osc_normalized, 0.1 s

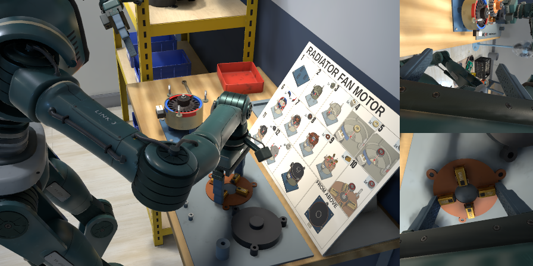R 430 -242 21, 0 0 -100, -72 -70 0, 95. L 289 247 178, 19 -79 -59, -24 -62 75, 110. Base. Camera 139 -965 711, 24 78 -57, 96 -29 1

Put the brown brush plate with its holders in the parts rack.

[0.000, 0.000, 0.000, 0.000, 0.000, 0.000, -0.99, 0.000, 0.000, 0.000, 0.000, 0.000, 0.000, -1.00, 0.000, 0.000, 0.000]
